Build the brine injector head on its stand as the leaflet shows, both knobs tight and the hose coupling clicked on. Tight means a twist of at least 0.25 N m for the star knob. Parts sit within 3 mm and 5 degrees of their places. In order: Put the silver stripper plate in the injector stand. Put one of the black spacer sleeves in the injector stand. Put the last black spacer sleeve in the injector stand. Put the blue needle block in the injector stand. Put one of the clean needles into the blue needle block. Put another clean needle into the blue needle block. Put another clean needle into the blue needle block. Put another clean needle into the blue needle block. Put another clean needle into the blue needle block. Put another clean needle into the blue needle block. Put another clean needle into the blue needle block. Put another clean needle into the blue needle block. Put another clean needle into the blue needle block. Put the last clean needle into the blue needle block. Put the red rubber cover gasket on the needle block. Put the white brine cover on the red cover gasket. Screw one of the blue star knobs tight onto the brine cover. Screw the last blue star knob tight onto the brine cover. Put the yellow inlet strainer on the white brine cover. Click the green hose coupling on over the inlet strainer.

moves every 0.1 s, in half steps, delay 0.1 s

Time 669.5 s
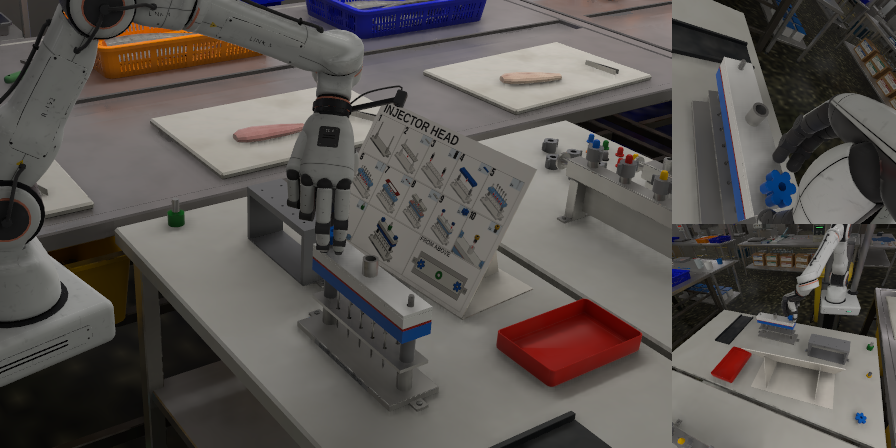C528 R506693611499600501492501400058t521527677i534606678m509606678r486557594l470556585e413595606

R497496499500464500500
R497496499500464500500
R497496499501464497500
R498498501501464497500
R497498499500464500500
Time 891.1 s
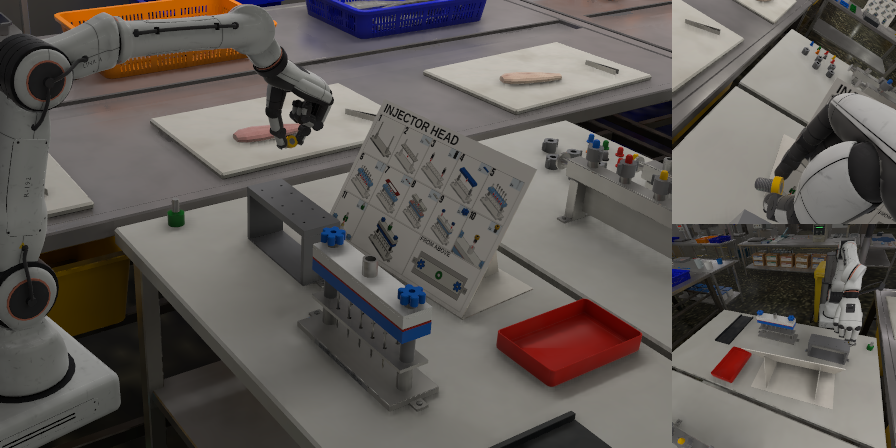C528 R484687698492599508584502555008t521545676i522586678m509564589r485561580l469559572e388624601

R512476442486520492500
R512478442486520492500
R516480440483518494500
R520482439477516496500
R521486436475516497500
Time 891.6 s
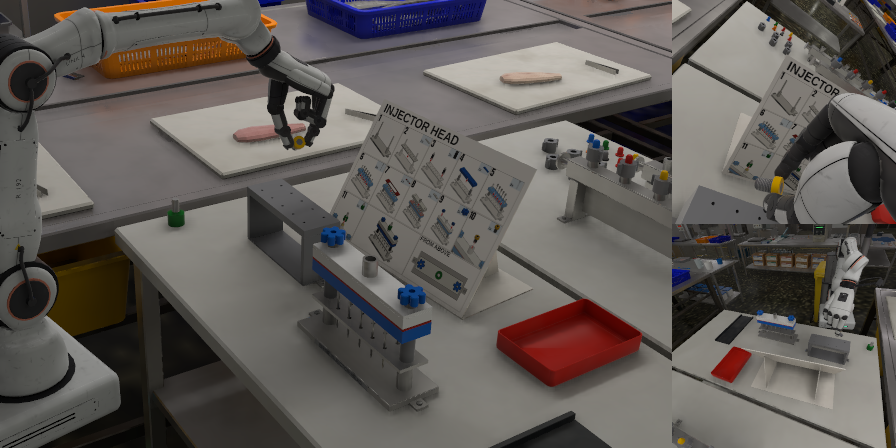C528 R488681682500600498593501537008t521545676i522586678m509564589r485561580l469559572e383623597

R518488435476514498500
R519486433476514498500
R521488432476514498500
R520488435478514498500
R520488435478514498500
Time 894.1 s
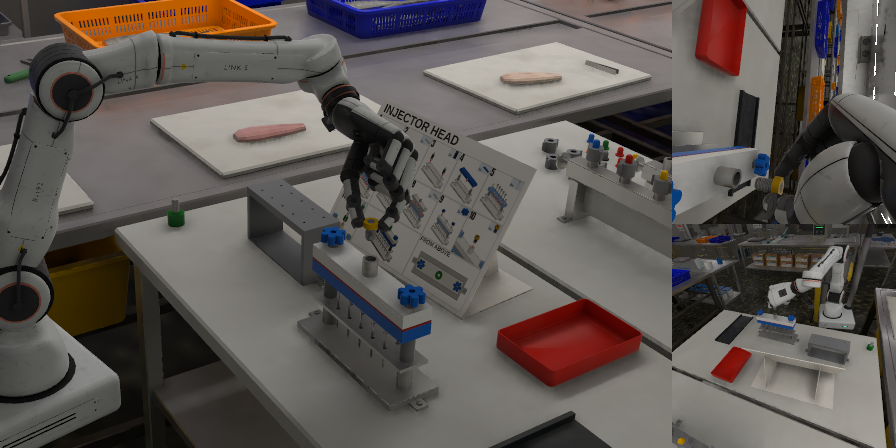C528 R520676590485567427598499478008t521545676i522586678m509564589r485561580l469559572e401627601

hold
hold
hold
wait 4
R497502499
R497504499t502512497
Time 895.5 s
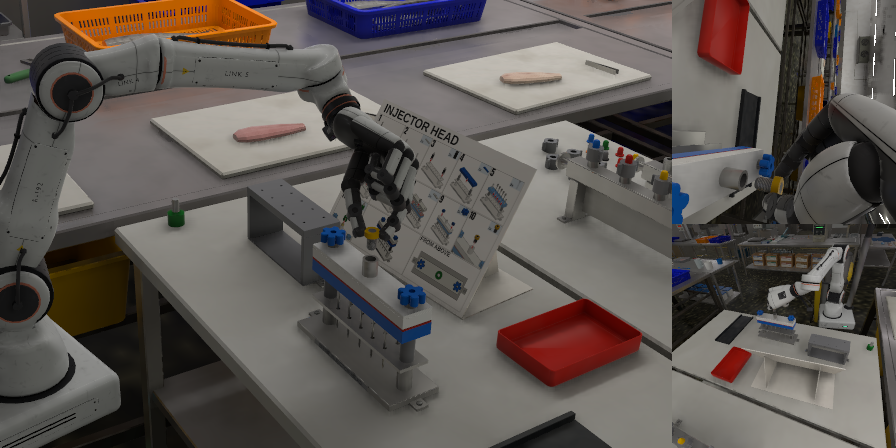C528 R520679589485566426598499479008t522545676i522585678m509564589r485561580l469559572e402627601

R499516498
R497510499
R497506499
hold
hold
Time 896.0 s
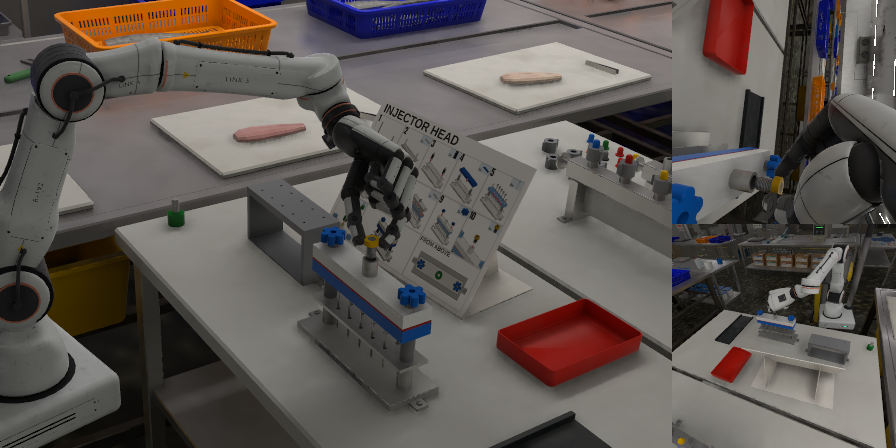C528 R520683589485566426598499479008t522545676i522585678m509564589r485561580l469559572e402627601

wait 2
R497500499
R497504499
R497506499
R497508499
R498506501
R498504501
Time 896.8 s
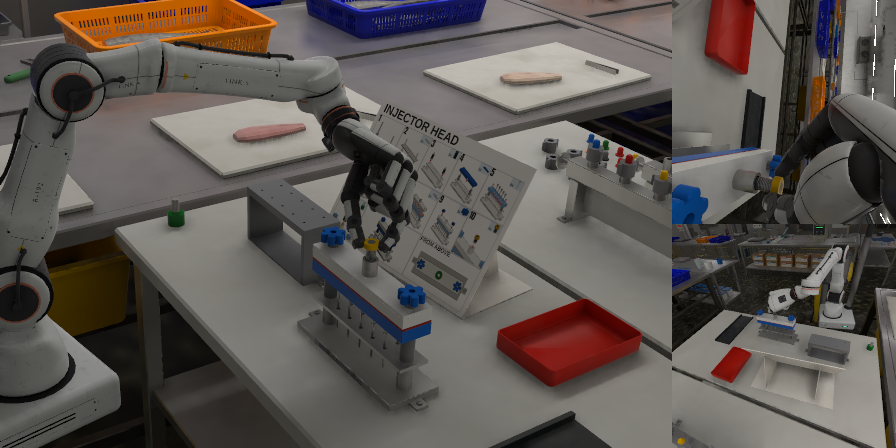C528 R520684589485566426598498479008t522545676i522585678m509564589r485561580l469559572e402627601

R497502499
hold
hold
hold
R499500498
R499502498
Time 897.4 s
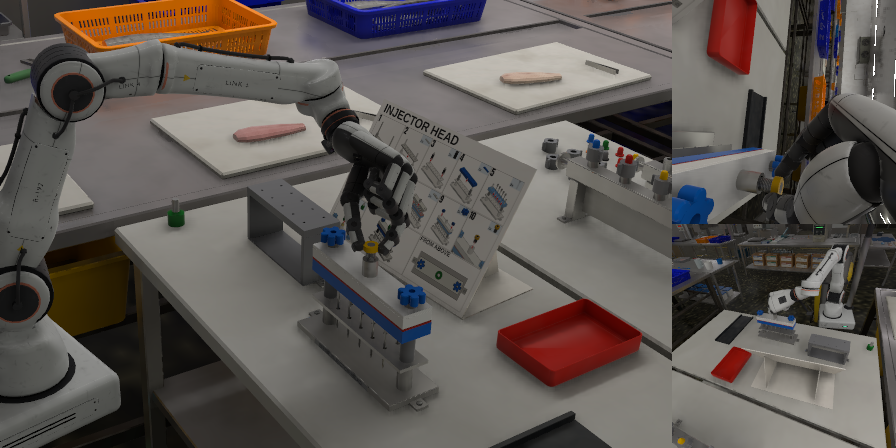C528 R520685589485566426598499479008t522545676i522585678m509564589r485561580l469559572e402627601

R497506499
R498506501
R498506501
R497508499
R499508498
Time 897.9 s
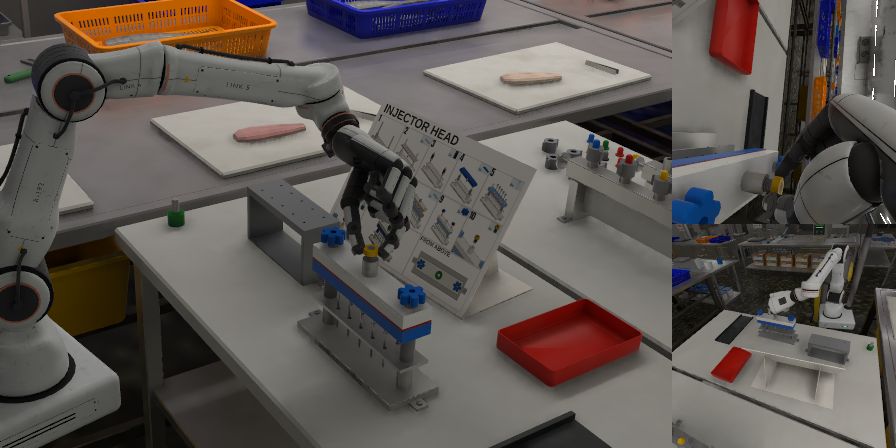C528 R520687589485566426598498479008t522545676i522585678m509564589r485561580l469559572e402627601

R500508500
R498510501
R498508501
R497510497t501510497i502488496l501500500
hold
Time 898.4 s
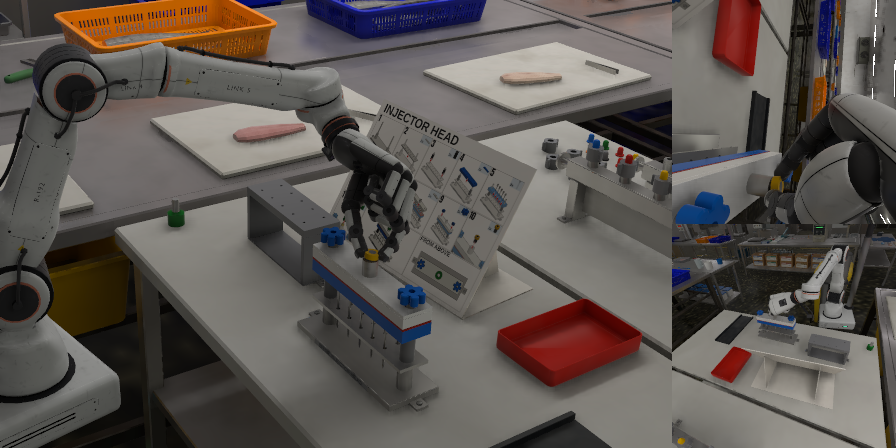C528 R521689590485566426598498479004t521549675i523584678m510565589r486561580l468559572e403627601

R497508493l501500500
hold
hold
hold
R496510489i500495499
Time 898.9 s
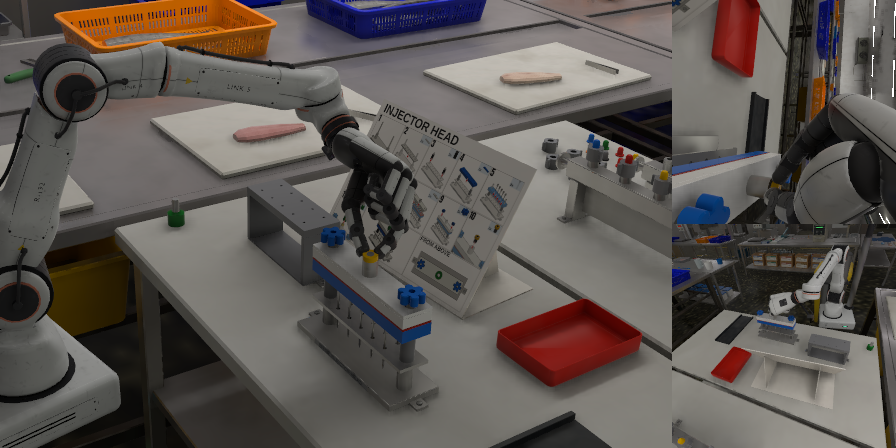C528 R521688591486566426598498479000t523551675i524577676m510564589r485561580l468559572e403627601

Rt499504499i500496499
R496506489t499501500i500498500m499499501l501500501
R497504493t499502500i500497499r500500501
R498500494t499500501i500499500m500499502r500499502l501499502
R499498496t498500500i499500500m500499503r500499503l502499503
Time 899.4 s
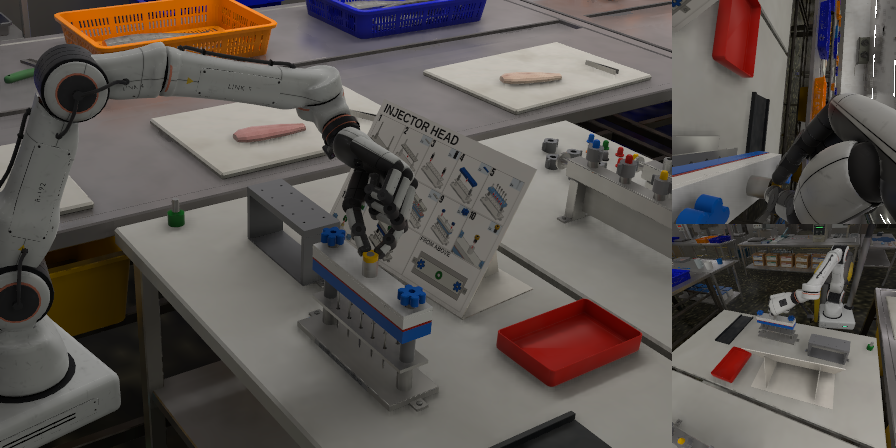C528 R521688591485566426598498479000t523553674i524577676m509564590r486561580l468559573e403627602

R497496497t499500500m500499504r500499503l502499503
R497496497i500499500m500499504r500499503l501499503
Ri500499500
Rm500500502r500499502
hold
Rt499501500
hold
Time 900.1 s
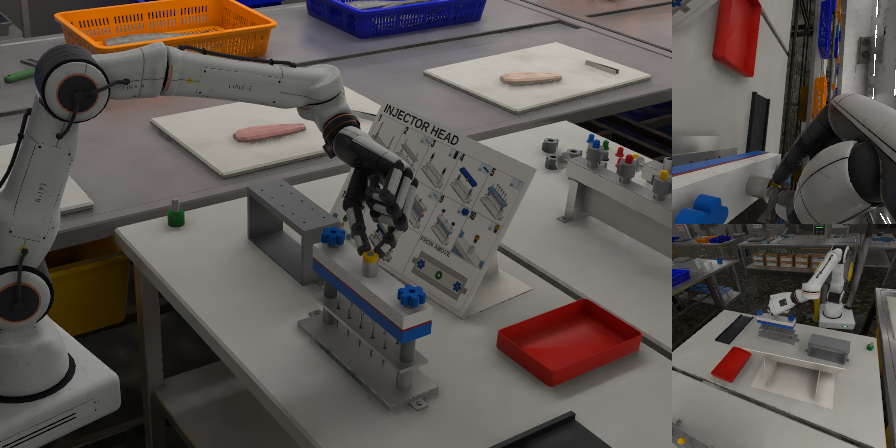C528 R521688591485566426598499479000t523552675i523578677m509563596r486559585l470557577e403627602

hold
Rt500499500i500501500
Rt500498500i500502500
Rt500497500i500503500
Rt500497500i500503500
Rt500493500i499508500m500500501r500500501l500500501
Rt498484501i498514501m500500503r500499504l500499504
Ri498515501m500501505r500499506l500499506
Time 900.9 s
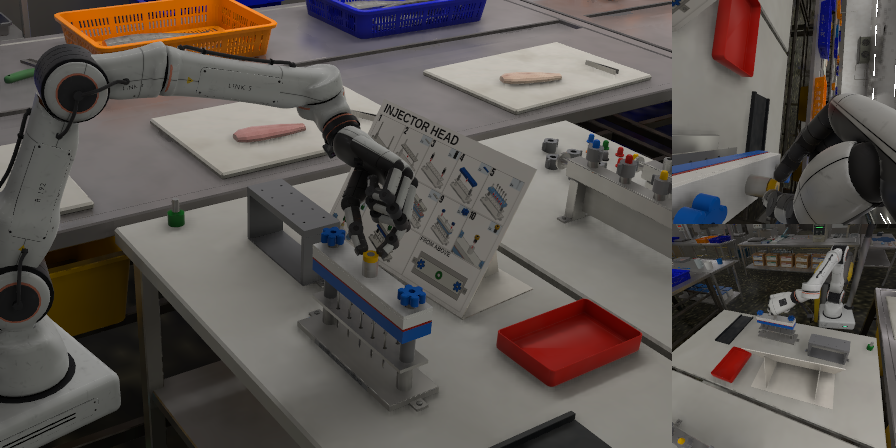C528 R521688591485566426598499479006t523546675i523584676m509563597r486559586l470557578e403627602

Rt499491501i499511501r500499506
Rm499500503l500499503
Rm499500503r500500502
Ri500501500l501500501
Rm500500502r500500501
Rm500499502l500500501
hold
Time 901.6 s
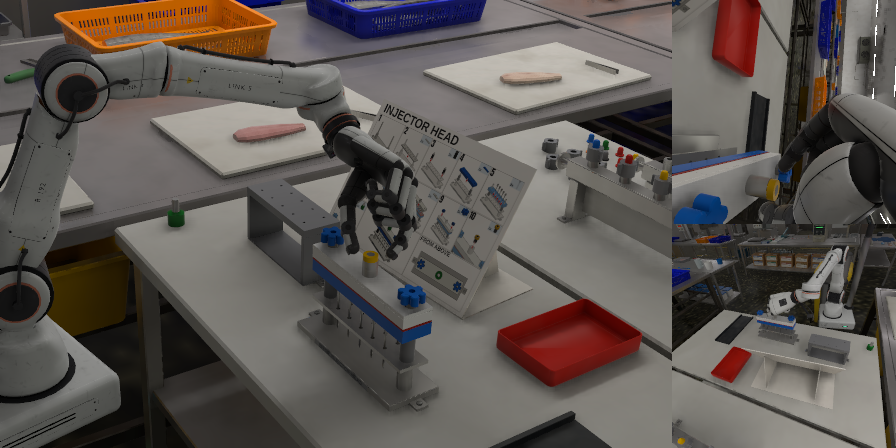C528 R521688591485566426598499479025t522534676i522599678m509562604r486557594l470556584e403627602

hold
Rt500498501i500503501m500500502
Rt499488503i501514503m499501517
Rt499471503i503531503m498513545
Rt500463500i508540499m498553565
Rt501464496m500582553
Rt501477496i509518497m502572526
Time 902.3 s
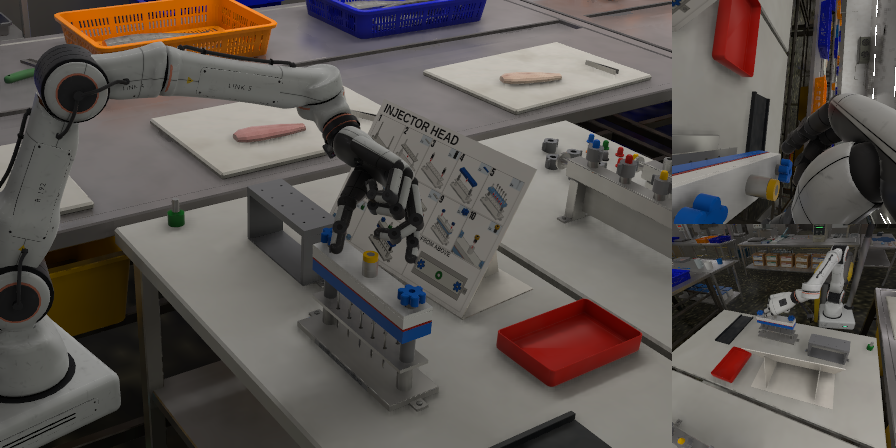C528 R521688591485566426598499479091t521502679i527636680m506592665r486557594l470555585e403627602

Rt500488497i505509498m503537504
Rm501512499
hold
R498490501502500499500t500501501i500498501m500501500
R496476501506500500500m500499500
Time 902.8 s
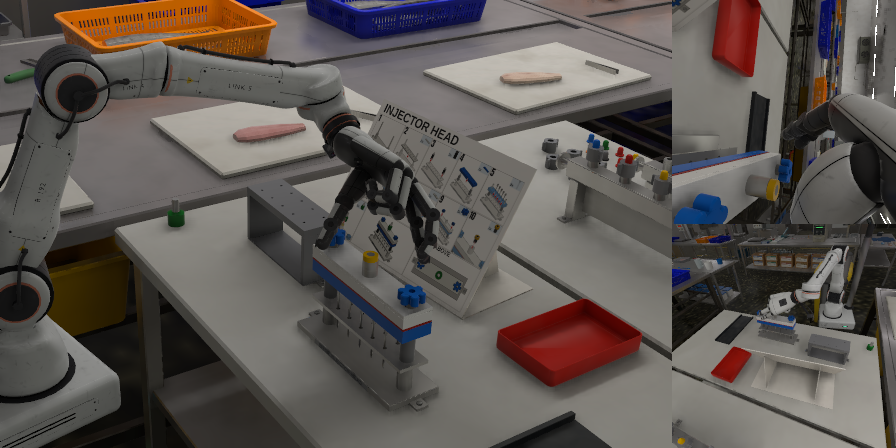C528 R521688591485566426598499479136t521484675i533649677m509649678r486557594l470555585e403627602

R493454505513500499500t500506501i500495501m500495500
R488434509520500497500i500496500
R477434519523500498500t500507501m500495500
R463454533523498498500t500504501i501503498m500495500
R452476548520498497500i501500497m500495500
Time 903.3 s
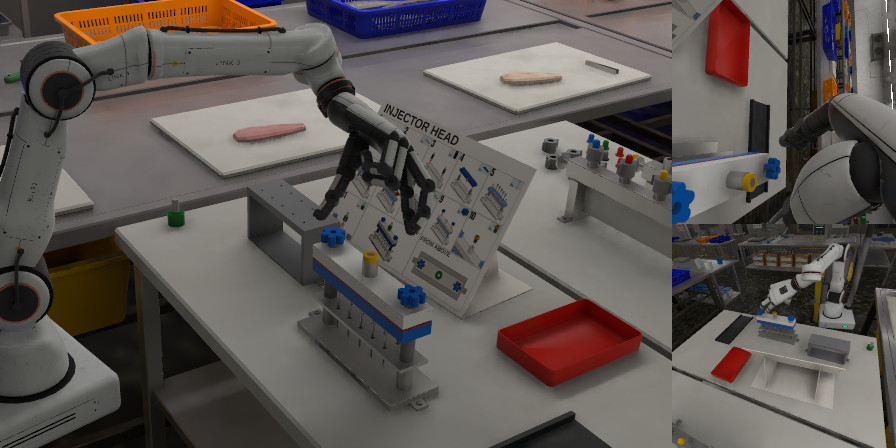C528 R517675595486577437598501479127t521491676i533636681m509643678r486557594l470555585e399626599

R442490556520498497500m500495500
R437498560518498497500t500506500i500497498m500495500
R435498559518498497500t500495499i500500499m500495500
R437498560521498499500i500495500m500495500
R436500563521498499500i500495500m500495500
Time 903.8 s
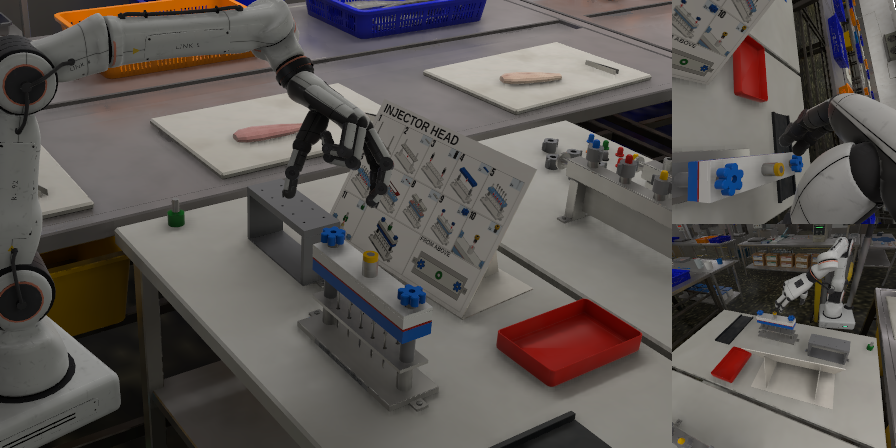C528 R502674612491587452598500482121t521492677i534635678m509635678r486557594l470555585e385623595

R438502562519498499500i500495500m500495500
R439500559519496499500i500495500m500495500
R437500558521496499500i500495500m500495500
R437502558521498499500i500495500m500495500
R435504561521498499500i500495500m500495500
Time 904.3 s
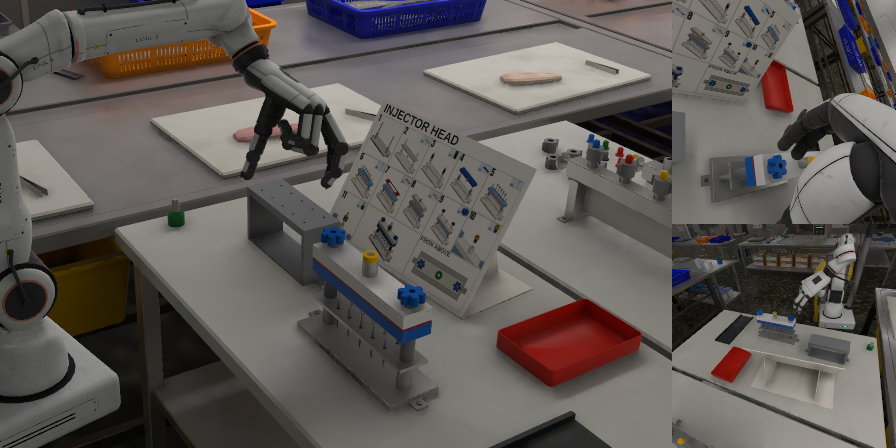C528 R485675629495595468599500485117t521488676i533626678m508627678r486557594l470555585e373622589

R440506561521498499500i500495500m500495500
R439510564519498499500i500495500m501495500
R440516561515496501500t500503501i500499500m500499500
R442520562511496502500t500511502i500496500m500496499r500500498l500501498
R444524562509498501500t500504500m500497500r500499500l501500500
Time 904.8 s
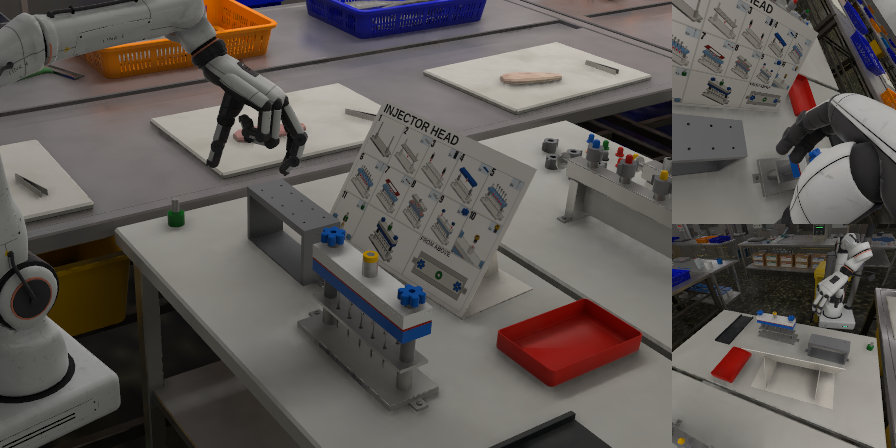C528 R468678647498599483599500488110t521490677i533620678m509621678r486557594l470555585e367623581

R446528561507496502500t500507499i500495500m500495500r500500501
R446530561507496502500t500506499l500500501
R447532563509496501500t500509499i500497500m500496500
R451532563510496503500t500511500
R452532565508496503500t500511500i500497500m500497500
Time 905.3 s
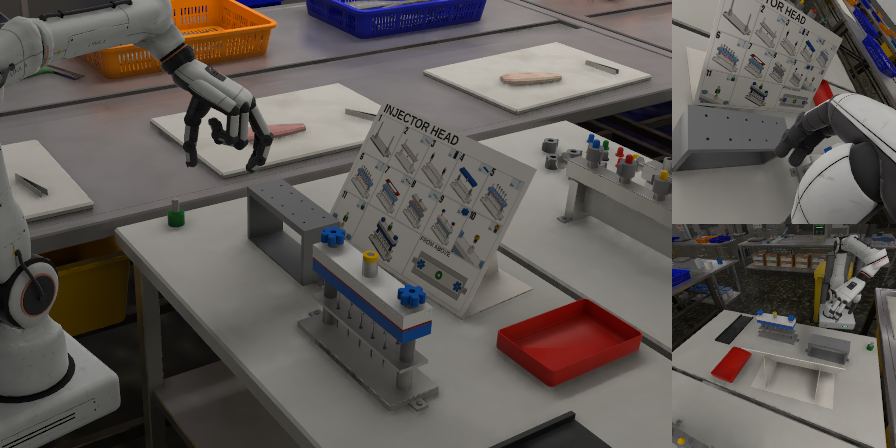C528 R453686665500599489600499491090t522504677i533615678m509615678r486557594l470556585e369623579

R452532565507496502500t500512500
R449532562509496501500t500512500i500497500m500497500
R447532563509496501500t500502500m500499500
R447534563509498501500t500508499i500493499m500493499r500500497l500500498
R449536562507496502500t500501500i500498500m500498500r500500499l500499500
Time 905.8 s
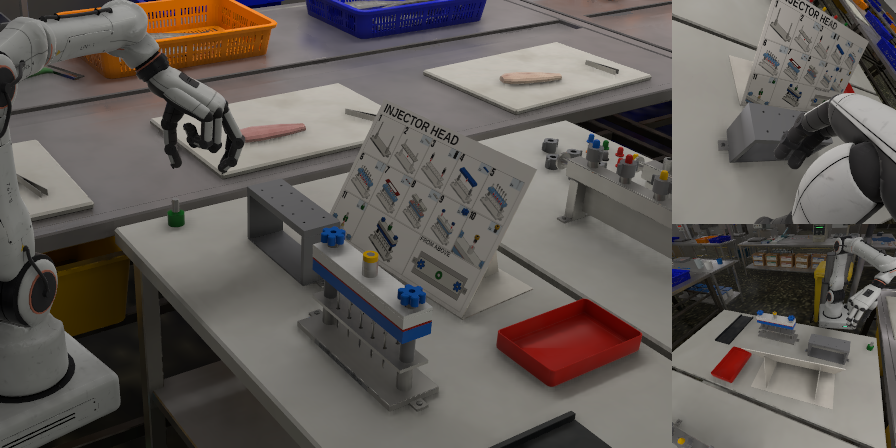C528 R439694683500600496600500495073t522517677i533611678m509612678r486557594l470556585e373622584

R454542558507496502500t500505500i500499500m500498500
R460550558t500504500i500499500m500499500l500500501
R465558554t500514498i500494499m500494499r500500497l500501497
R470564550t500501500i500499500m500500501r500500501l500501500
R474558540t499498501i500502501m500502501l500500501
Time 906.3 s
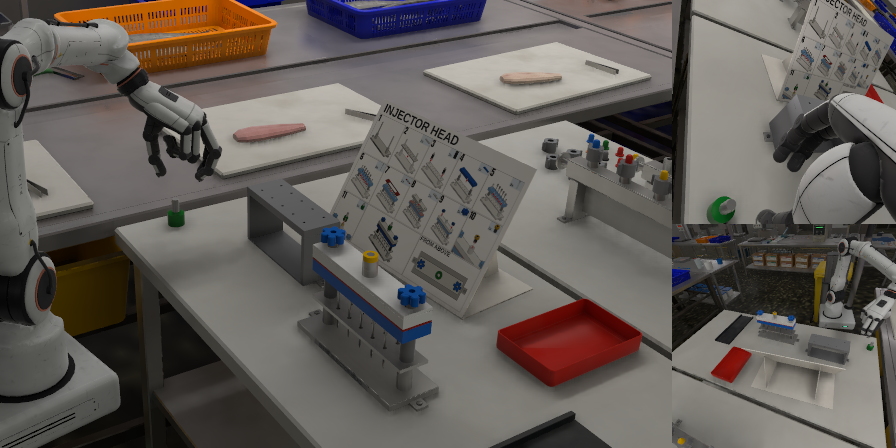C528 R427708699500600499600500496055t522529676i533605677m509605677r486557592l470556583e376622595

R482540526i500504501
R490522514t500498500
Rm500501500
R501500497
hold
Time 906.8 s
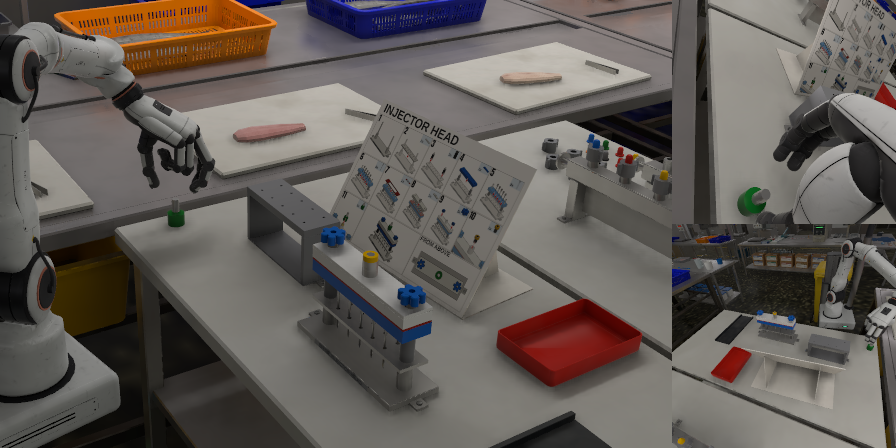C528 R423716705500600499600500496064t521524677i533609678m509609678r486557594l470556585e377623603

hold
hold
hold
R503498497
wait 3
R501504497
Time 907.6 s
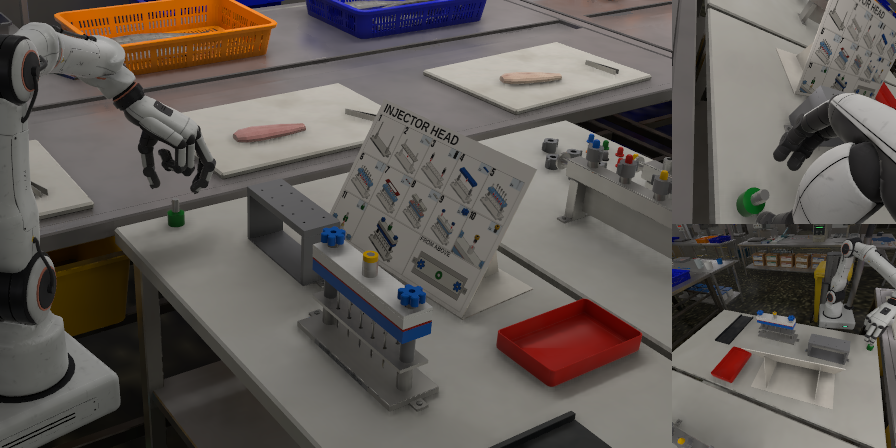C528 R424716705499600499600501496064t521524676i533609678m509609678r486557594l470556585e377623602

R501512497
R501520497
R499526498
R499532498
R499532498
